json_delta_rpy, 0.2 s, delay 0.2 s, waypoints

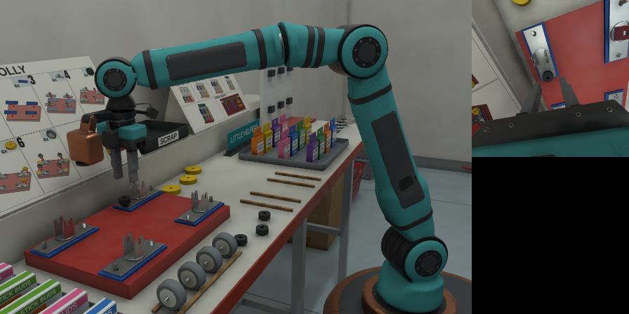R 676 454 112, 0 1 -100, -100 10 0, 37. Base. Camera 38 1196 447, 41 -86 -30, -90 -43 -2

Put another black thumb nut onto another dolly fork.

{"arm": {"position": {"x": -90.4, "y": -42.8, "z": 10.0}, "rotation": {"roll": 0.0, "pitch": -0.1, "yaw": 0.0}, "grip": 0.38}}
